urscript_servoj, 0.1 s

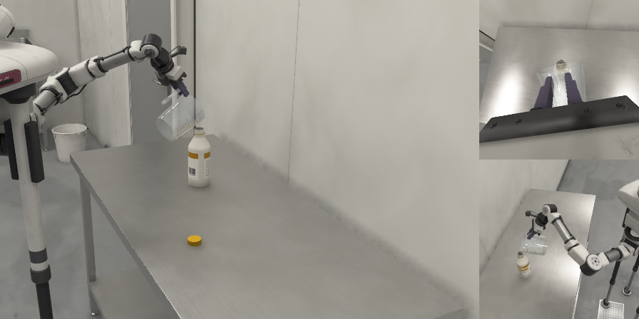R joints -11 103 65 94 -74 -93 124, 743 -355 383, 53 -27 -80, -45 -90 1, 22. Torso joints 687. Camera -1137 -1161 899, 89 28 -35, 31 -95 3
servoj([-0.1887, 1.7963, 1.1385, 1.6460, -1.2876, -1.6280, 2.1700])
rq_move(204)
set_torso([0.687])

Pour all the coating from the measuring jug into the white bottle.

servoj([-0.2418, 1.7750, 1.1408, 1.7886, -1.2162, -1.5982, 2.0895])
rq_move(255)
